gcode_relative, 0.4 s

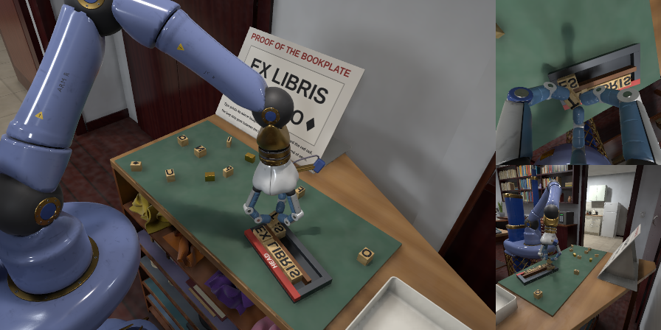R 457 -197 76, 1 -17 -99, -83 -55 9, 22, tips 0 -23 133, 10 6 129, -19 11 133. Base. Camera 55 -555 642, 51 59 -62, 77 -64 4

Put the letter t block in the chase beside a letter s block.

G91 G1 X7.7 Y-29.0 Z-12.0 A-0.2 B0.0 C-15.3 S7.6
M100 (middle) -1.2 0.9 0.2
